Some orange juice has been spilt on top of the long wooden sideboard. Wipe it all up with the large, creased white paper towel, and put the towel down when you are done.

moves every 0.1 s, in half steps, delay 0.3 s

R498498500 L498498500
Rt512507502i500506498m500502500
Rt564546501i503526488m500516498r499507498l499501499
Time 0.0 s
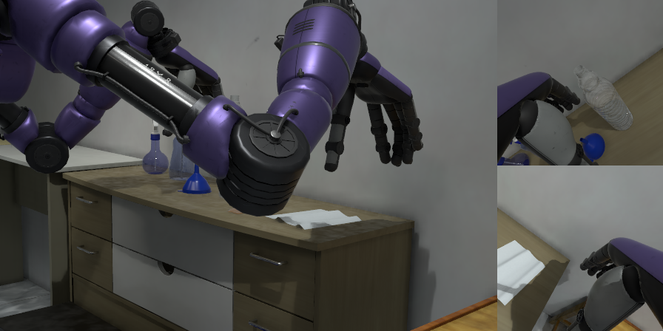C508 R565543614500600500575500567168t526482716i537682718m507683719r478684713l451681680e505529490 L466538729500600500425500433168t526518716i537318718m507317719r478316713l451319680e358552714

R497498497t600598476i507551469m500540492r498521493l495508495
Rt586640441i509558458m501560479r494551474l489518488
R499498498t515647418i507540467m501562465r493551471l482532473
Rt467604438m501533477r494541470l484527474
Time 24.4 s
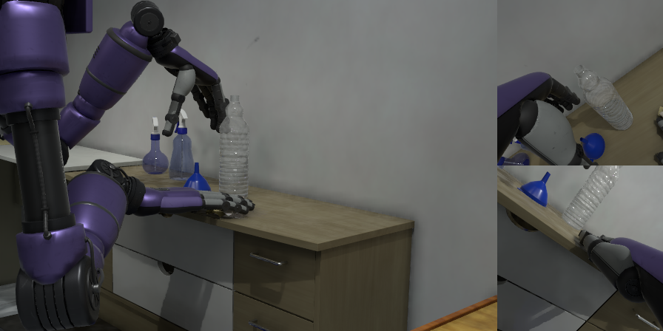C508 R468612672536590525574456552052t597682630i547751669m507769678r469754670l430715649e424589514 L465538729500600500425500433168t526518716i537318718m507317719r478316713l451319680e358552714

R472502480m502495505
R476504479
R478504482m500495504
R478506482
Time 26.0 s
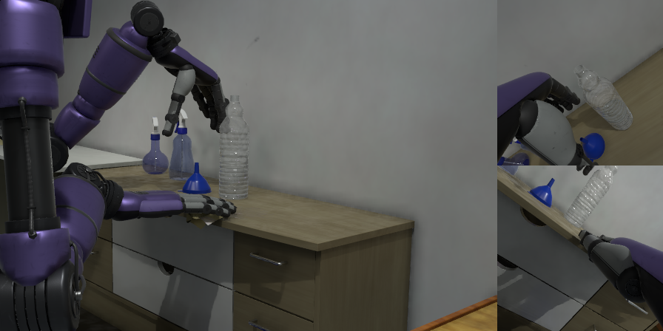C508 R457613659536590526572456554052t597682630i547751669m509769678r469754670l430715649e419587501 L465538729500600500425500433168t526518716i537318718m507317719r478316713l451319680e358552714

R522504477m496495505
R524502479
R524502479m496496504
R522504477m497495505
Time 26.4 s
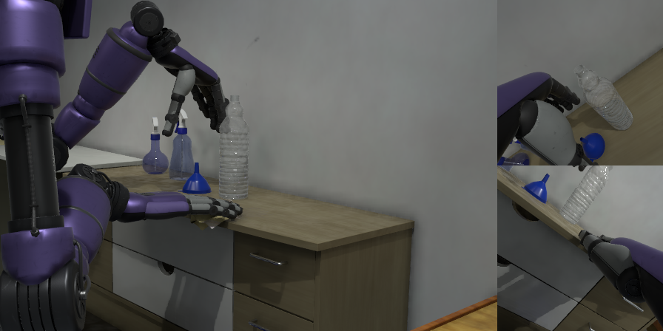C508 R461613655536590526572456554052t597682630i547751669m508769679r469754670l430715649e422586496 L465538729500600500425500433168t526518716i537318718m507317719r478316713l451319680e358552714

R520504472m497495505
R510502470
R495504472
R482504475m498496505e498500500
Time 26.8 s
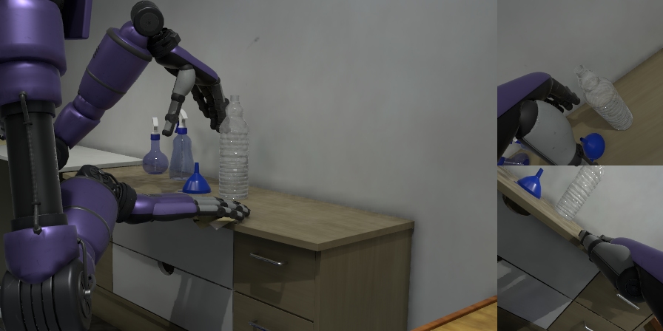C508 R466613651536590526572456554052t597682630i547751669m507768678r469754670l430715649e425584492 L465538729500600500425500433168t526518716i537318718m507317719r478316713l451319680e358552714

R475504475
R475504475m500496505
R488504474
R505504474m501495505
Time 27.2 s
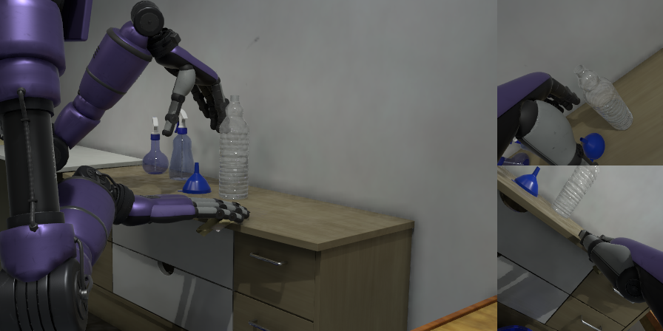C508 R464612646535590526572456553052t597682630i547751669m505768678r469754670l430715649e425582486 L465538729500600500425500433168t526518716i537318718m507317719r478316713l451319680e358552714

R523504475
R533504475e536490495
R544502482
R554502491
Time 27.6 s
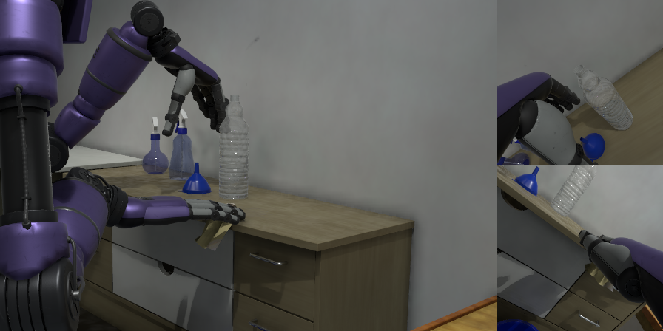C508 R463612641536590526572456553052t597682630i547751669m508768679r469754670l430715649e423581482 L465538729500600500425500433168t526518716i537318718m507317719r478316713l451319680e358552714

R568502499
R582502502e562494524
R590500503m499497504
R591500501
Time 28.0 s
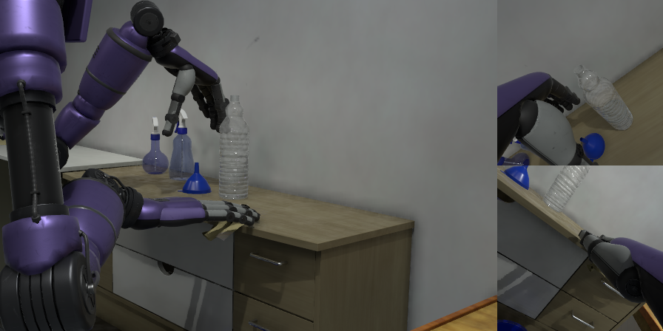C508 R473612639536590526572456554052t597682630i547751669m508768679r469754670l430715649e430578478 L465538729500600500425500433168t526518716i537318718m507317719r478316713l451319680e358552714

R587502498e562484516
R586504495m498496505
R585504497
R581502500i499499501m498495506e555486520
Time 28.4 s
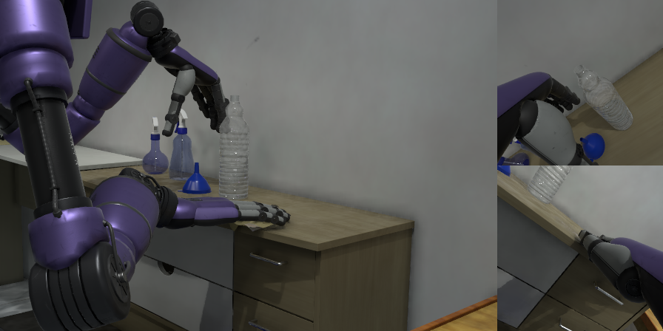C508 R492612640535590525572457554052t597682630i547751669m508769678r469754670l430715649e441575479 L465538729500600500425500433168t526518716i537318718m507317719r478316713l451319680e358552714

R551502501
hold
Rm499495505
hold
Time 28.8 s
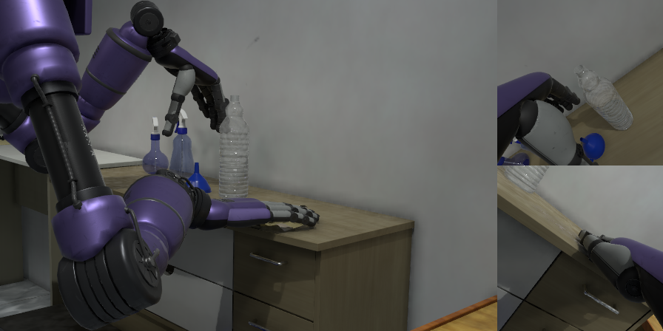C508 R510613640536590525572456554052t597682630i547751669m508769678r469754670l430715649e452571478 L465538729500600500425500433168t526518716i537318718m507317719r478316713l451319680e358552714

R501504496m499495505
hold
R495502495
R469502492
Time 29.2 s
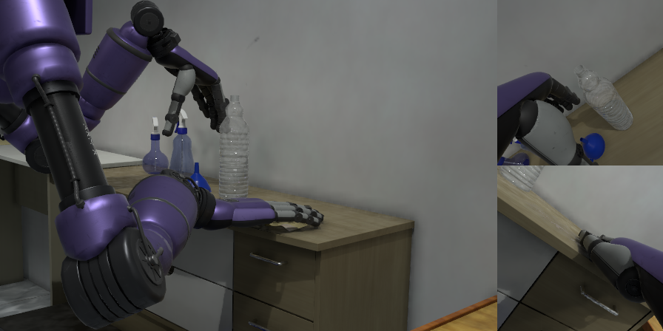C508 R510613640536590526572456553052t597682630i547751670m508769678r469754670l430715649e453570479 L466538729500600500425500433168t526518716i537318718m507317719r478316713l451319680e358552714

R441502489
R427504487m500495506e468518510
R426504489
R429502488m501496505
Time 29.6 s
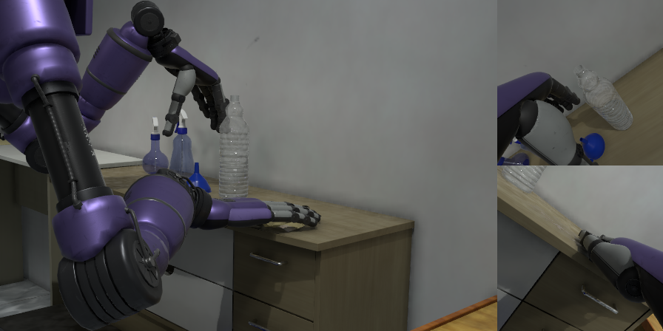C508 R507612639535590526573457553052t597682630i546751670m506769678r469754670l430715649e452570478 L466538729500600500425500433168t526518716i537318718m507317719r478316713l451319680e358552714

R427500485e477512509
R427500485m502496504
R428504492
R438504507m502498502
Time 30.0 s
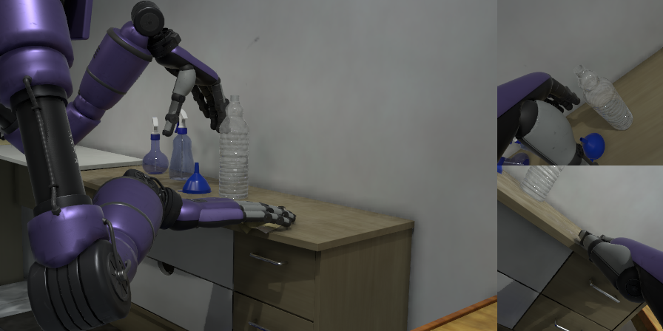C508 R491612637536590526573456552051t597682630i546751670m506767680r469754670l430715649e442574476 L466538729500600500425499433168t526518716i537318718m507317719r478316713l451319680e358552714

R451504521m502499501e486524546
R464504526
R473504524
R478502523m502498502
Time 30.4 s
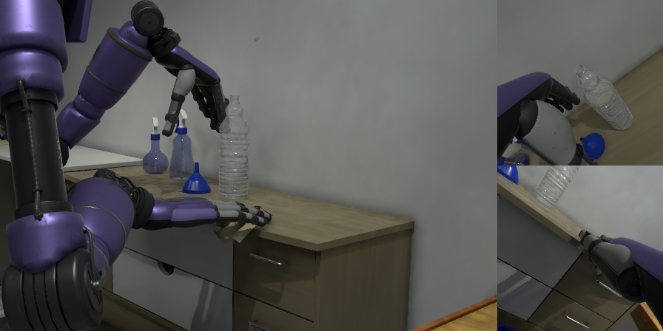C508 R477612637536590526573456552051t597682630i546751670m507767680r469754670l430715649e433576476 L465538729500600500425500433168t526518716i537318718m507317719r478316713l451319680e358552714

R482500522m502498502
R486500523e512512542
R487502526
R489502526m502498503
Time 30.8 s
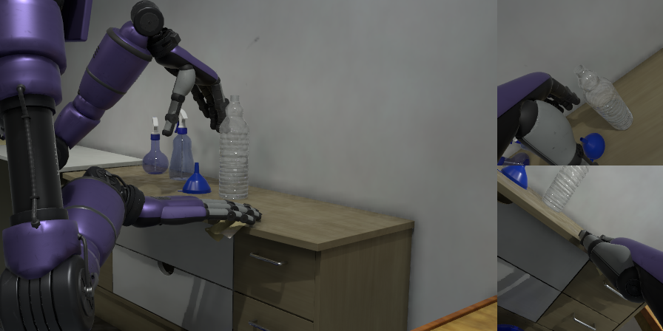C508 R472612643536590525573456552051t597682630i546751670m507768678r469754670l430715649e428580483 L465538728500600500425500433168t526518716i537318718m507317719r478316713l451319680e358552714

R490500524
R490500524i501500500
R488498524m502497503
R484500523
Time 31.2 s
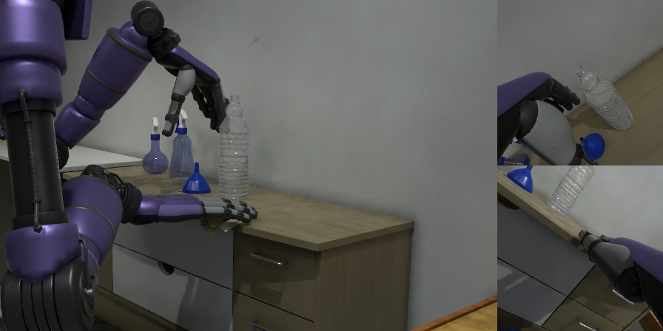C508 R470612648536590525574456552052t597682630i546751670m507769678r469754670l430715649e427583489 L465538729500600500425500433168t526518716i537318718m507317719r478316713l451319680e358552714

R480502522e507508539
R479502519
R479502519
R481502518
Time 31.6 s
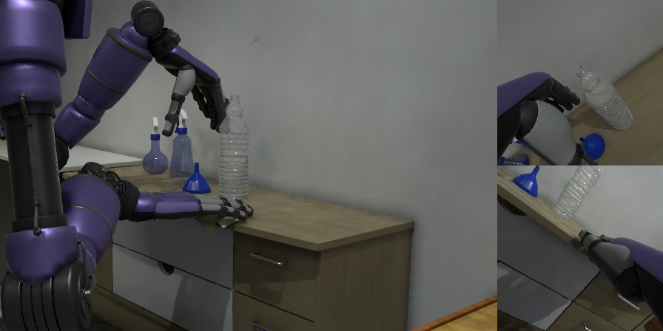C508 R467612654535590525574457552052t597682630i547751670m508768678r469754670l430715649e424585495 L465538729500600500425500433168t526518716i537318718m507317719r478316713l451319680e358552714

R481502516
R481502516
R481504518m502497504
R481504518i499500500
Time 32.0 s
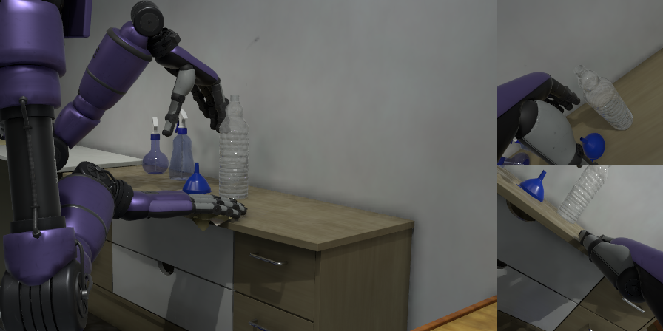C508 R463612658536590525574457552052t597682630i547751670m508769678r469754670l430715649e422587500 L465538729500600500425500433168t526518716i537318718m507317719r478316713l451319680e358552714

R481502518
R481502518e508504535
R483502518
R487502519
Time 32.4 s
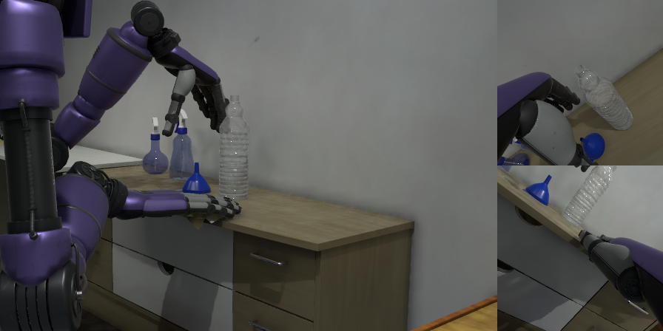C508 R459613662536590525574456552052t597682630i547751669m508769678r469754670l430715649e419588504 L465538729500600500425500433168t526518716i537318718m507317719r478316713l451319680e358552714

R493502521m502496504
R504504517
R513504514m502496504
R518504503m501496505
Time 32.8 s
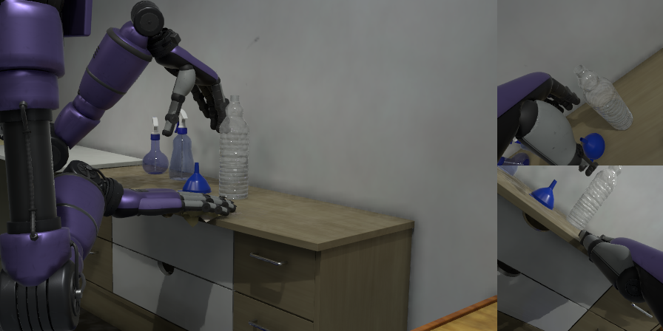C508 R456613666536590525573456552052t597682630i546751669m508769678r469754670l430715649e417589509 L465538729500600500425500433168t526518716i537318718m507317719r478316713l451319680e358552714

R520504493i501500500
R521504483
R522504477m498496505e531496493
R523502475
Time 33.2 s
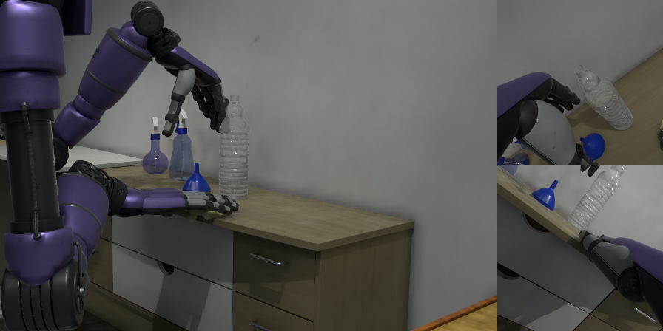C508 R458613669536590526573456552052t597682630i546751669m510769678r469754670l430715649e418589511 L465538729500600500425500433168t526518716i537318718m507317719r478316713l451319680e358552714

R523502473i499500500m496495505
R522502472
R520502472m495495505
R521504474
